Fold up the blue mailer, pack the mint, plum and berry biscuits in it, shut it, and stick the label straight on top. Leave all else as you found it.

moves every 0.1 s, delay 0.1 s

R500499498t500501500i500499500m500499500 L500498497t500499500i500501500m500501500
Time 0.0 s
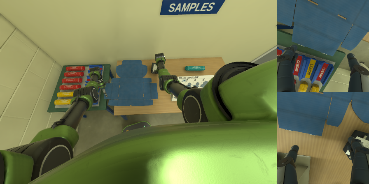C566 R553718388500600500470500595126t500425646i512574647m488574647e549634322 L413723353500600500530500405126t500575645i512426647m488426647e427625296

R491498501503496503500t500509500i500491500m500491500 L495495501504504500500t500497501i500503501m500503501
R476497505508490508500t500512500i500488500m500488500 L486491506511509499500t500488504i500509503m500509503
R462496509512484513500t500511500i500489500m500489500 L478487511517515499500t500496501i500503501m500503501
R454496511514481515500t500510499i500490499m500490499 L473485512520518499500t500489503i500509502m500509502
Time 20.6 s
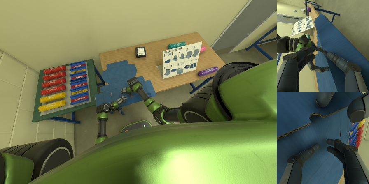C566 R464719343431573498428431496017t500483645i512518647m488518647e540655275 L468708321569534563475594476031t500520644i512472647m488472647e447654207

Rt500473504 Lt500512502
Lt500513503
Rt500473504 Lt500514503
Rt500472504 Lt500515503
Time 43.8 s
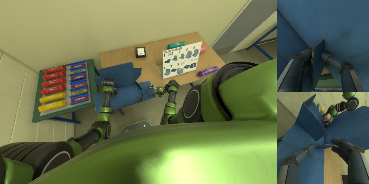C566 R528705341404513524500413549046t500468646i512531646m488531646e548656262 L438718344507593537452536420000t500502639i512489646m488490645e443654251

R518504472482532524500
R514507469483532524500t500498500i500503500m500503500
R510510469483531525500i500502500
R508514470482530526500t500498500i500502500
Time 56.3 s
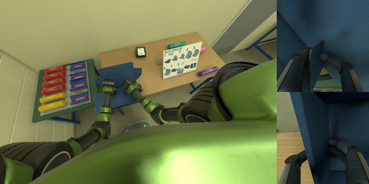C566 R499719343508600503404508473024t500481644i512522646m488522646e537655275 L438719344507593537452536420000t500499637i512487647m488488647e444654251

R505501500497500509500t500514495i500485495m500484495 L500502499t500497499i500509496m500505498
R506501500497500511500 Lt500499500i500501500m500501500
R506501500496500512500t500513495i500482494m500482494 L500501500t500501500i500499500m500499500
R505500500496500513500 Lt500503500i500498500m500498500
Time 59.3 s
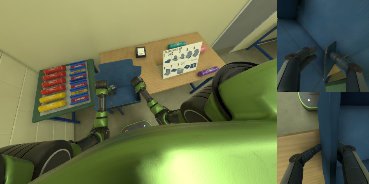C566 R501719343479598494406478474004t500490642i512511645m488511644e544656270 L441707345540577549436562454034t500527645i512476647m488476647e442656241

L501499496520527491500t500502500i500497501m500497500
L501499497520526491500i500498500
L502499497520526490500t500503500i500497500m500497500
L502500500520525491500
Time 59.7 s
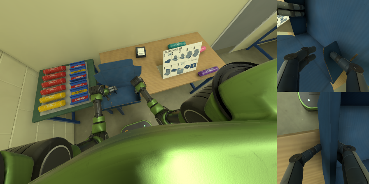C566 R501719343479598494406478474004t500490642i512511645m488511644e544656270 L442706344561562550435575487038t500529646i512474647m488473647e442656235

L503500504520523491500t500502500
L505499513515514494500
L506499520508505497500
Rt500512496i500483492m500485493 L506498518503499499500
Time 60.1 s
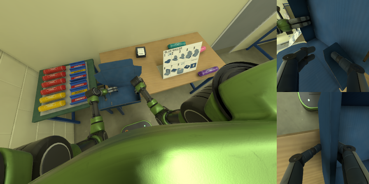C566 R501719343479598495406478474004t500490642i512511645m488510644e544656270 L444706347575547546441580513042t500531646i512472647m488472647e441656238

hold
hold
L501497499t500499500
L500484494
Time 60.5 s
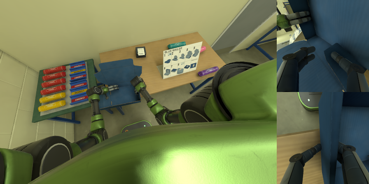C566 R501719343479598495406478474004t500490643i512512645m488510645e544656270 L444705350574547548441580513042t500531646i512472647m488472647e440656240

L502469489t500497500i500501500m500502500
L515465492497500499500t500497499i500503499m500503499
L532472498494500497500t500492498i500507498m500507498
L549484507491499495500t500486496i500512497m500512497
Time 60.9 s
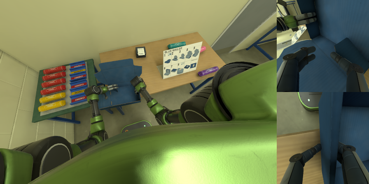C566 R501719343479598495406478474004t500490643i512511645m488510645e544656270 L451695348575548546443581509032t500525644i512476646m488476646e441656237

L558492513490499494500t500485496i500513497m500513497
L564496515489498494500t500502501i500499501m500499501
L565498516488498494500t500502502i500499501m500499501
L565498515488498493500t500498501i500502501m500502501
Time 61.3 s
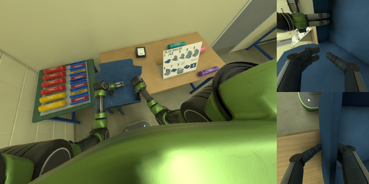C566 R501719343479598494406478474004t500490643i512511645m488510645e544656270 L469694353577548542448585498022t500520644i512481645m488481645e443655243

L565497516488499493500t500502501i500499501m500499501
L565498515488499493500t500495499i500504499m500504499
L563498515489499494500t500502501i500499501m500499501
L545498510492499496500t500494499i500505499m500505499
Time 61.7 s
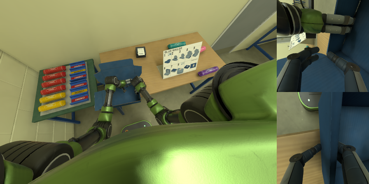C566 R501719343479598495406478474004t500490643i512511645m488510645e544656270 L492693358580547537455588485017t500517644i512483645m488483645e446653254

L524498505t500502501i500499501m500499501
L507499500498500499500t500495499i500504499m500504499
Rt500511496i500482491 Lt500504502i500497501m500497501
hold
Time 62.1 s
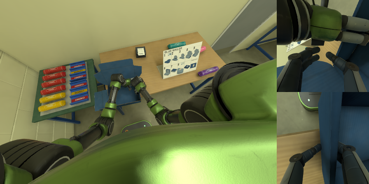C566 R501719343479598495406478474004t500490643i512511645m488510645e544656269 L498693360581547535457588481013t500515644i512485646m488485646e448652257

hold
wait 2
L499499499
hold
hold
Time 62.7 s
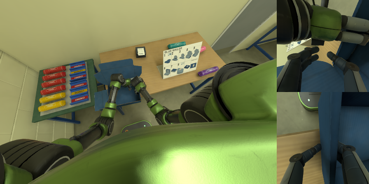C566 R501719343479598495406478474004t500490643i512511645m488510645e544656269 L497693360581547535457588481020t500519646i512482646m488482646e448652258

hold
L502507499500503500500
Rt500508497i500485492m500487493 L504515499500505500500
Rt500506498i500486493m500489495 L504518499
Rt500505499i500488494m500490496 L502517499
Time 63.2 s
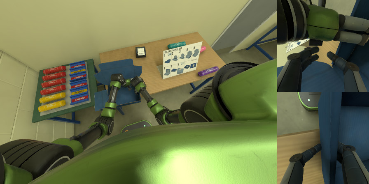C566 R501719343479598495406478474004t500490643i512511645m488510645e544656270 L498696360582547532456588483020t500519646i512482646m488482646e448651259

Rt500504499m500491496 L500514499
Rt500504499i500489495m500492496 L500515499
Rt500504499i500490495m500493496 L500517499t500506502
Rt500504499 L501517499t500511503
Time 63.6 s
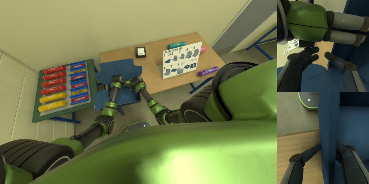C566 R501719344479598495406478474005t500489644i512511645m488510645e544656270 L498700360582547532456588483010t500509642i512482646m488482646e448651260

Ri500491496m500494497 L501514499t500516505
Rt500504499 Lt500522507
Ri500492496 Lt500527509
L500509499t500531510
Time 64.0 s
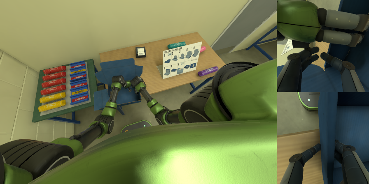C566 R501719344479598495406478474005t500488644i512511645m488510644e544656271 L498702360582547532456588484003t500503638i512482646m488482646e448651261

Lt500535510
Lt500538510
Rt500503499 Lt500541510
Lt500544509
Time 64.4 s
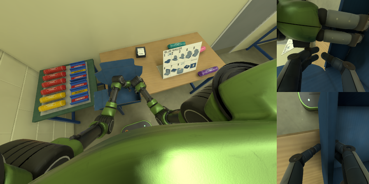C566 R501719344479598495406478474005t500488644i512511645m488510645e544656271 L498702361582547532456588484006t500506640i512482646m488482646e448651261

Lt500546508
hold
R500501501t500505499 Lt500544507
hold
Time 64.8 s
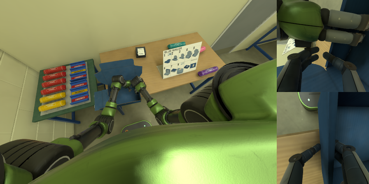C566 R501719344479598495406478474005t500488644i512511645m488510644e544656271 L498701361582547532456588484010t500509642i512482646m488482646e448651261

L502514499499501500500
hold
Rt500506498i500491496m500493497
Rt500513494i500486493m500488494
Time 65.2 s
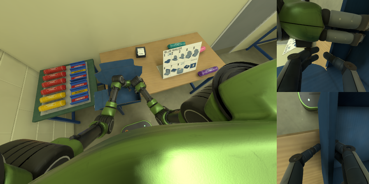C566 R501719345479598495406478474005t500488644i512511645m488510644e544656272 L498701361583547531456588484010t500509642i512482646m488482646e448651262

R500500500499501500500t500515493i500484492m500486493
R500500499t500511496i500487494m500489495
R500500499499502500500t500508498i500490496m500492497
Rt500503499i500496498m500497499
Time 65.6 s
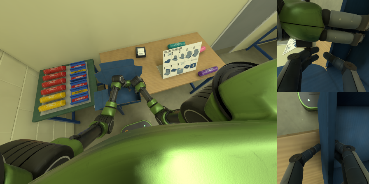C566 R501719344479598495406478475005t500488644i512510645m488510644e544656271 L498701361583547531456588484010t500509642i512482646m488482646e448651262

R500500499t500500499i500501500m500501500
R500500499500501501500t500499500i500502500m500502500
R500500499500502501500t500501500i500500499m500500499
Rt500500499i500501500m500501500
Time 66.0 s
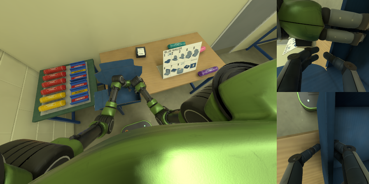C566 R501719344478597495405478476008t500486644i512512645m488511645e544656271 L498701361583547531456588484010t500510642i512482646m488482646e448651262

R499501501500502500500t500499499i500502500m500502500
R499501501t500492500i500509501m500509501
R499500501t500489501i500509502m500510502 L502514499
R500489501499501500500t500489501i500508501 L502503499
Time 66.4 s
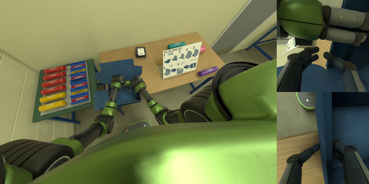C566 R500719344478597496405478478020t500480644i512518646m488517645e544656271 L498701361583547531456588484011t500510642i512482646m488482646e448651262

R501475501t500495501i500505501m500505501 L501489498
R501462501t500500501 L494480495
R501457500500500500500m500502500 L482476489
R500456499502499501500 L464479481t500524501
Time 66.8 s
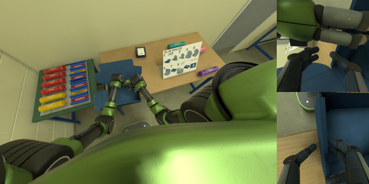C566 R500707342478597495405477479029t500476646i512522646m488522646e543656269 L494693358582548531456588483045t500544649i512482646m488482646e447651258

R498456498504498503500t500501500i500499500m500500501 L450483474t500508499
R489462503504499507500t500501500m500499500 L442486470501500500500t500475496i500505499m500504499
R478471509504501511500t500502500m500498500 L440490467502501501500t500487498i500498500m500498500
R466487511502503515500t500504499i500498500 L443494462503501501500t500508497
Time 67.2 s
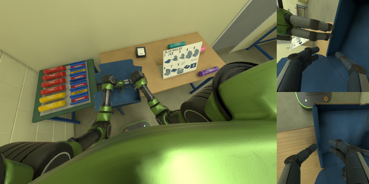C566 R498695344471596499407472477028t500477646i512522646m488522647e544656270 L478689350582547531455588484031t500532647i512484646m488483646e443654249

R457501506500506516500t500502500i500499500 L447496456503501502500t500510499i500495501m500496501
R453512499497507516500t500503499i500498499m500498499 L452497449t500498499i500497500
R453519493494509516500t500501500i500499500m500499500 L456497444t500489499i500497500m500497500
R454524490493510515500t500502500i500498500m500498500 L460497441t500488500
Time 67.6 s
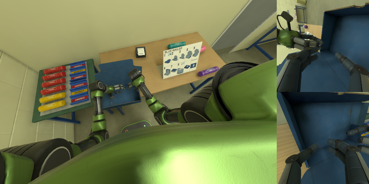C566 R480698344452588500413453486023t500480645i512520646m488520646e541655273 L459688331582548532454588487039t500535645i512479646m488479647e443656234

R456527490493510515500t500500501i500500501m500500501 L463498439t500488500i500497500m500497500
R458531492494510515500t500503500i500499500m500498500 L464500439498500500500t500497499i500502499m500502499
R462535494496510516500t500500501i500499500 L464502439498500499500t500497500i500497500m500497500
R471535497497509514500t500499500 L463507441497500498500t500498500
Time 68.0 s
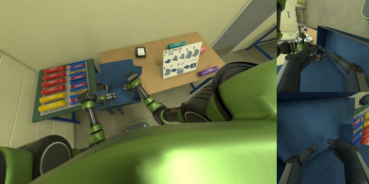C566 R467707343440580500420440498020t500482645i512519646m488519647e540655274 L448688313582548532454588485033t500529645i512478646m488479646e448656221

R482532500499506511500t500499500 L462513443497500497500t500499500i500495500m500495500
R492526501 L459522451498501497500
R497521500501501503500 L455532461499501496500t500502500i500497500m500496500
R500516499 L454542477500501497500
